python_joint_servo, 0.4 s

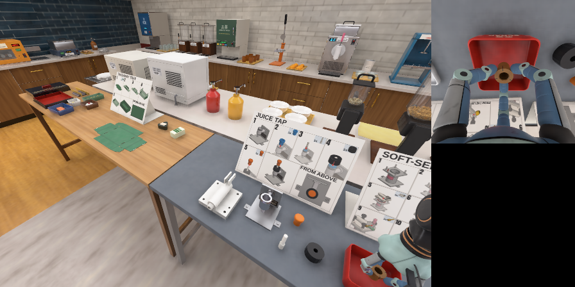R joints -9 21 98 -2 51 -59, 473 78 64, 0 0 -100, 36 93 0, 29, tips 0 -21 146, 20 12 146, -20 13 147. Torso joints 208. Base. Camera 39 270 622, 58 56 -59, 69 -72 0
arm.servo_j([-0.161, 0.361, 1.714, -0.035, 0.892, -1.027])
arm.gripper.move(0.029)
arm.move_thumb(0.000, -0.021, 0.146)
arm.move_index(0.020, 0.012, 0.146)
arm.move_middle(-0.020, 0.013, 0.147)
torso.move(0.208)
base.move(0.000, 0.000, 0.000)

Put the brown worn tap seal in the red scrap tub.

arm.servo_j([-0.160, 0.389, 1.731, -0.037, 0.846, -1.026])
arm.gripper.move(0.014)
arm.move_thumb(0.000, -0.015, 0.143)
arm.move_index(0.011, 0.008, 0.142)
arm.move_middle(-0.009, 0.008, 0.142)
